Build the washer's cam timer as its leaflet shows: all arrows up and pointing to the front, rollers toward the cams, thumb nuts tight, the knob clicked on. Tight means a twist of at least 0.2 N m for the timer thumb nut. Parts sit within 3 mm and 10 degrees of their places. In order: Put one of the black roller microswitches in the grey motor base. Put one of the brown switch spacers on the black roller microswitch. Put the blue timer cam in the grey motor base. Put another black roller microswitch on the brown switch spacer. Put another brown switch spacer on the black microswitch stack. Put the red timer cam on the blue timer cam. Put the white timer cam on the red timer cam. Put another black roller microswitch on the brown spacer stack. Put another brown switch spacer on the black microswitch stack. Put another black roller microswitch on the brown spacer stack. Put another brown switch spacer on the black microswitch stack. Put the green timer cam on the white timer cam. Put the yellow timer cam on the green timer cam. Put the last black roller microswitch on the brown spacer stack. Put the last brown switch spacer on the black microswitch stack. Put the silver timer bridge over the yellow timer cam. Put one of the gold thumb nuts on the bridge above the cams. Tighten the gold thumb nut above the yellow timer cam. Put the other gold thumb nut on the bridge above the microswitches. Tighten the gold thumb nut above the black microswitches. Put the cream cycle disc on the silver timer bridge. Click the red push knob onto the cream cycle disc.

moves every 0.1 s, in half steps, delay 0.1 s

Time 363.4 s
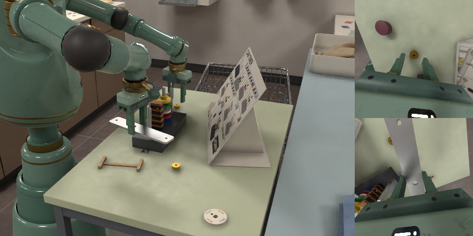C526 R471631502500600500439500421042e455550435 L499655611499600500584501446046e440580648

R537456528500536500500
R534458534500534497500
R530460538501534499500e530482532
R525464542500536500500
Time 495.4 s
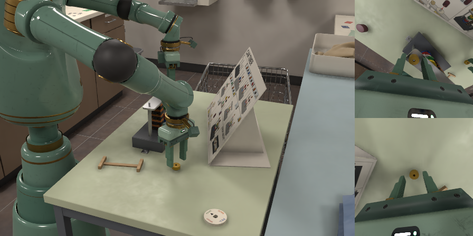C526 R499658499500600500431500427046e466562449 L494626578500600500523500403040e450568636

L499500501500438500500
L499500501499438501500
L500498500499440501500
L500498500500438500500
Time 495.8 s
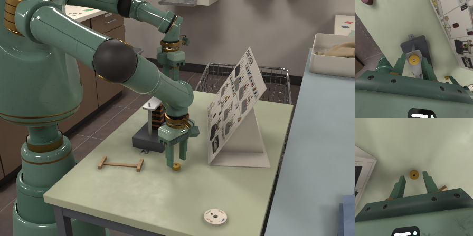C526 R499658499500600500431500427046e466562449 L494626578500600499564499423040e450565637

L500500500500438500500
L499498501500438500500
L499498501499440501500
L500500500499440501500
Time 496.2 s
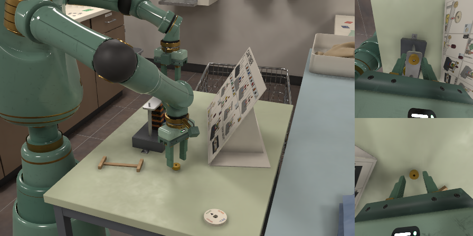C526 R499658499500600500431500427046e466562449 L494626578500600499592499460040e451563637

L500500500500438500500
L500498500500438500500
L500498500500440500500
L499500501499440501500
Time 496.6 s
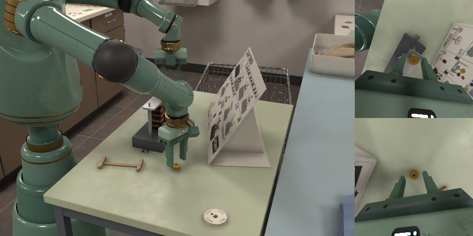C526 R499658499500600500431500427046e466562449 L494626578501600499600499506040e451560637

L499498501499450501500
L500498500500474500500
L499500499
hold
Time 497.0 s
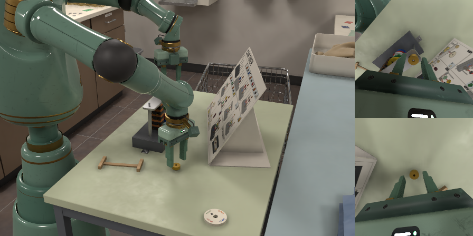C526 R499658499500600500431500427046e466562449 L494626578501600499594500534040e452559637

hold
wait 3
L499498499500500500493
hold
L500498500500500500493
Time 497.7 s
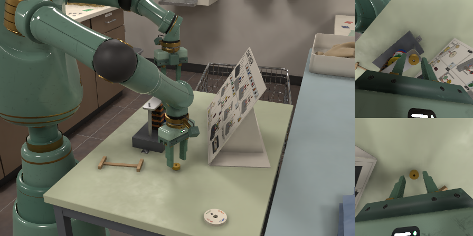C526 R499658499500600500431500427046e466562449 L494626578501600499594500533036e452559637

L499500501500500500493
L499500501500500500493
hold
L500500500500500500493
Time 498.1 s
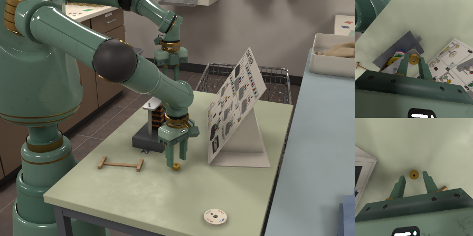C526 R499658499500600500431500427046e466562449 L494626578501600499594500533026e452559637

hold
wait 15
L499498501500516500500
L499498501500546500500
L499500499501572499504
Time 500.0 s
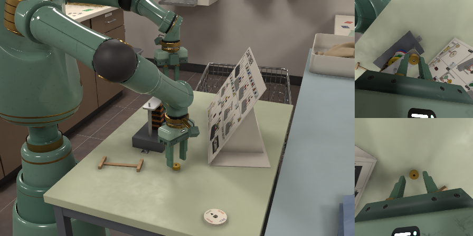C526 R499658499500600500431500427046e466562449 L494626578500600499595500530026e452559637

L499500499501570499500
L499500499500550500500
L499500501500532500500
L499500501501526499500
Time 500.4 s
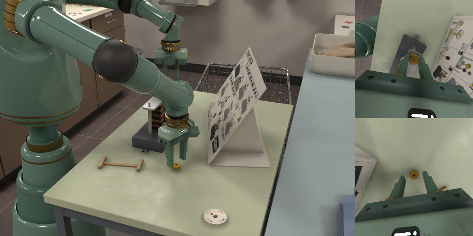C526 R499658499500600500431500427046e466562449 L494626578500600499599500484026e451561636

L500498500501528499500
L500498500500528500500
L500498500499526499500
L500498500499526499500
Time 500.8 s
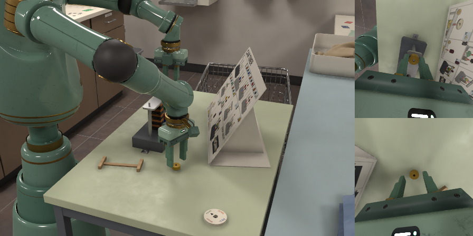C526 R499658499500600500431500427046e466562449 L494626578500600499594500465027e451562636

L500498500500528500500
L500500500500538500500
L499500499501558499500
L500500500500572497500
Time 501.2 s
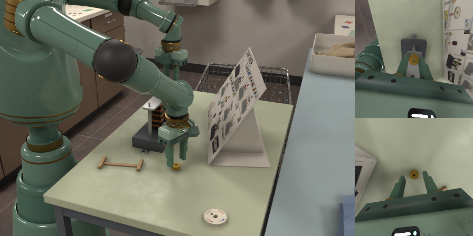C526 R499658499500600500431500427046e466562449 L494626578499600499583500444026e451564636

L500500500499578499500
L499500501499580499500
L497498500500580497500
L497498500501580499500
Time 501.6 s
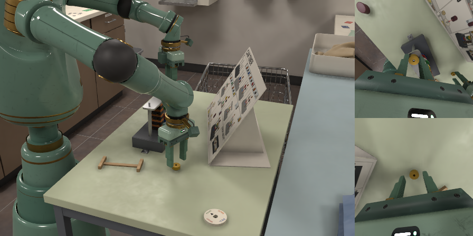C526 R499658499500600500431500427046e466562449 L494626578500600499540499408026e450567636

L500500500500580500500
L500500500499580499500
L500500500499580499500
L499500501500580500500
